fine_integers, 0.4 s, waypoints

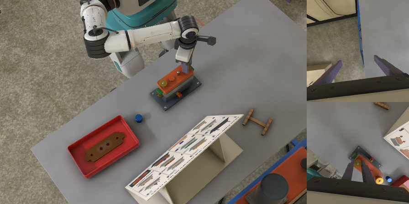R 438 -118 1041, 0 0 -100, 50 -87 0, 27. L 493 453 1059, 0 0 -100, 0 -100 0, 128. Base. Camera 1082 -727 2562, -36 24 -90, 65 76 -6
43795,-11767,104082,-30366,-8050,63,2698,49288,45281,105902,-31413,-17,-20,12800,0,0,0

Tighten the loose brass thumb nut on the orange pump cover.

43895,-11781,103882,-30970,-5283,61,92,49338,45296,105868,-31413,-16,-12,12800,5,-1,-2
